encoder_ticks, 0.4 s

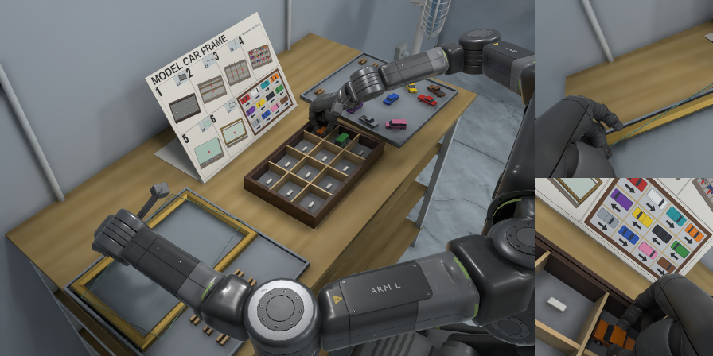R joints 69 52 -80 104 37 -67 69, 544 -242 30, 4 0 -100, 99 -13 4, 7, tips 15 31 124, 15 61 126, 7 45 63, -10 42 56, -22 42 51. L joints 84 46 -84 52 102 -48 2, 670 353 95, -2 -31 -95, -100 5 0, 55, tips 15 1 124, 15 -94 125, 6 -44 74, -10 -40 66, -22 -39 60. Torso joints 265. Base. Camera 129 701 868, 38 -60 -71, -85 -52 -1
2834,2636,1140,3233,2470,1288,2829,7,15,31,124,15,61,126,7,45,63,-10,42,56,-22,42,51,3002,2571,1097,2642,3210,1506,2069,55,15,1,124,15,-94,125,6,-44,74,-10,-40,66,-22,-39,60,265,0,0,2048

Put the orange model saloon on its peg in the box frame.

2845,2640,1147,3242,2483,1275,2823,16,15,25,124,15,67,125,7,45,62,-11,42,57,-22,42,50,3002,2571,1097,2643,3210,1506,2069,55,15,1,125,15,-95,126,6,-43,73,-10,-40,66,-21,-39,60,265,0,0,2048
